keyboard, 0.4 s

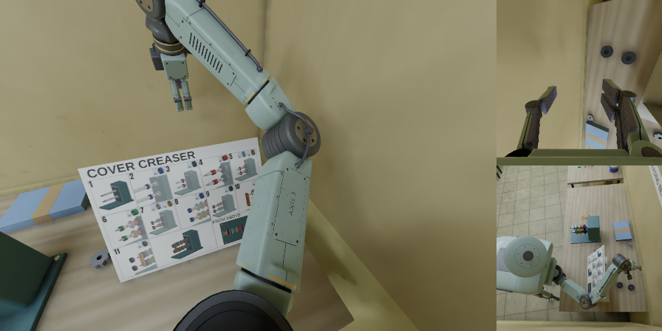R -208 163 532, -20 87 45, 33 50 -80, 76. Base. Head -12 40. Camera 504, 0 64 76, 100 0 0

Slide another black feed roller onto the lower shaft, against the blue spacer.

B 15 -5 -0.5
